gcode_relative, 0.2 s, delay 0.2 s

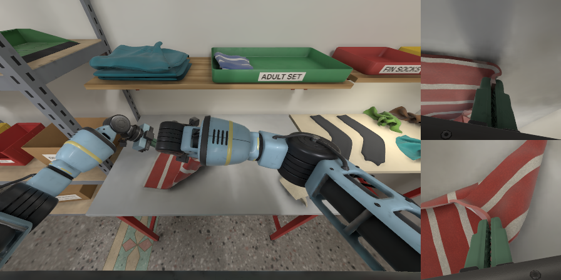R 542 70 872, 48 -12 -87, -24 -97 0, 4. L 648 237 795, 23 -53 -82, 97 1 26, 3. Base. Head 0 46. Camera 199 0 1299, 70 0 -72, 0 -100 0

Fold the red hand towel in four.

T1 G91 G1 X-17.6 Y-14.0 Z-1.6 A0.5 B1.5 C-5.9 S5.8
T2 G91 G1 X0.0 Y0.0 Z0.0 A0.0 B0.0 C0.0 S1.9
